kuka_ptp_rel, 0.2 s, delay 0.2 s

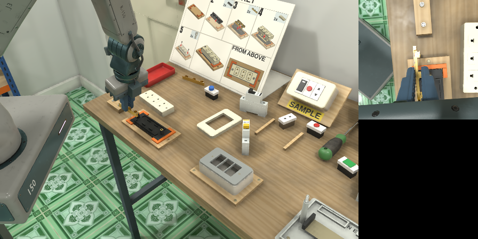R joints -6 41 37 131 -22 17 103, 306 279 67, -20 22 -96, 71 71 2, 9. Torso joints 566. Camera 551 -530 636, -10 79 -61, 99 6 -9

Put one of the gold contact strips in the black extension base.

PTP_REL {A1 0.94, A2 0.95, A3 -0.85, A4 -0.92, A5 0.17, A6 0.22, A7 -2.10}
GRIP(6.3)
